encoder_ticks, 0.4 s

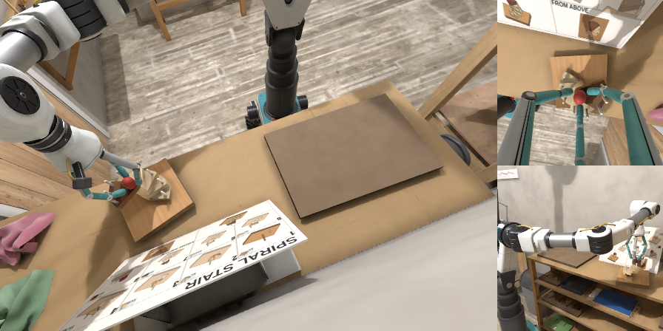R joints 104 68 -83 67 -94 104 -85, 579 -527 142, 0 0 -100, -11 -99 0, 33, tips 0 -23 200, 20 11 199, -20 11 199. Torso joints 259. Base. Camera 828 -222 621, -44 -2 -90, 16 98 -10
3233,2818,1108,2805,983,3231,1082,33,0,-23,200,20,11,199,-20,11,199,259,0,0,2048

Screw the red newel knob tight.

3247,2816,1090,2801,991,3228,712,33,0,-23,200,20,12,199,-20,11,199,259,0,0,2048
